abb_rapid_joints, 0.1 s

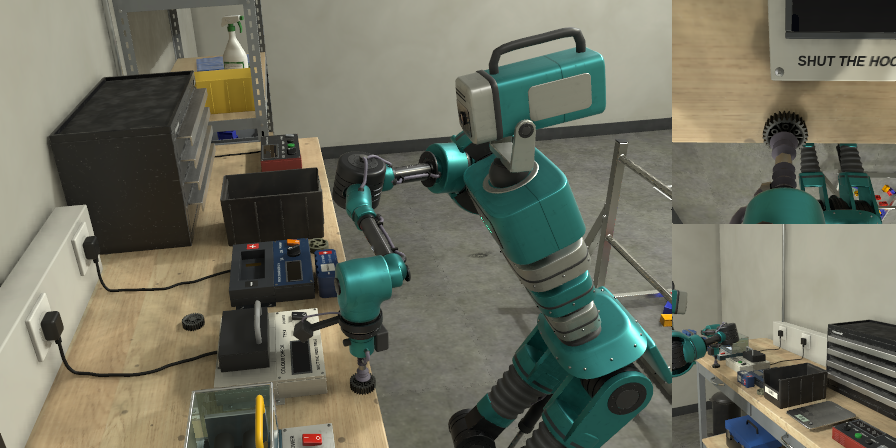R joints 124 -16 -98 85 99 -81 86, 375 207 21, 0 0 -100, 24 -97 0, 0. Torso joints 404. Camera 464 1008 720, -7 -89 -46, -99 10 -5
MoveAbsJ [123.6,-16.2,-97.6,84.8,99.1,-80.7,85.8], vmax, fine, tool0;
g_MoveTo 0.0;
Set_torso [403.7];

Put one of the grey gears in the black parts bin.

MoveAbsJ [122.6,-16.3,-98.5,84.8,98.2,-80.0,86.0], vmax, fine, tool0;
